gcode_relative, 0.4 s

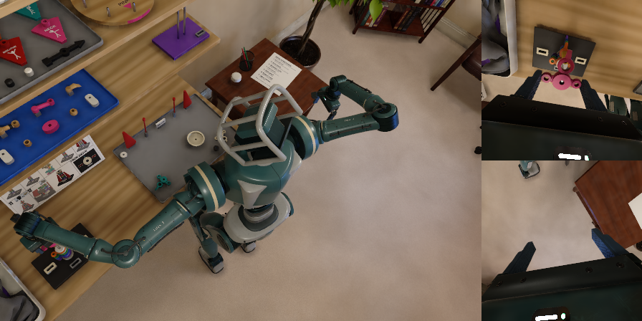R 169 -518 226, 0 0 -100, 98 -17 0, 110. L 198 736 226, 0 0 -100, 26 -97 0, 74. Base. Camera -331 508 1553, 31 -36 -88, -54 -83 15

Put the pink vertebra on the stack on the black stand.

T2 G91 G1 X-0.6 Y0.9 Z-10.3 A0.0 B0.0 C0.0 S64.7
